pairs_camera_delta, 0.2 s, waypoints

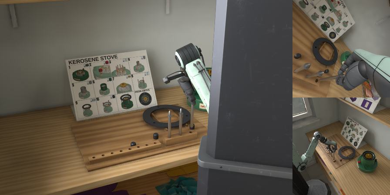R 184 8 1291, 35 83 43, -16 -40 90, 0, tips 20 41 148, 23 66 150, 8 52 81, -14 49 72. Base. Camera 721, -2 -91 -41

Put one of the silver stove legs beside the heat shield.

position x=+3 y=-48 z=+19 rotation rx=-0.1 ry=-2.7 rz=-1.2 grip=+1 thumb thumb_x=+1 thumb_y=+11 thumb_z=-3 index index_x=+1 index_y=-11 index_z=-4 middle middle_x=+0 middle_y=+0 middle_z=-4 ring ring_x=+0 ring_y=+1 ring_z=-3 | base forward=+0 left=+0 turn_left=+0.0
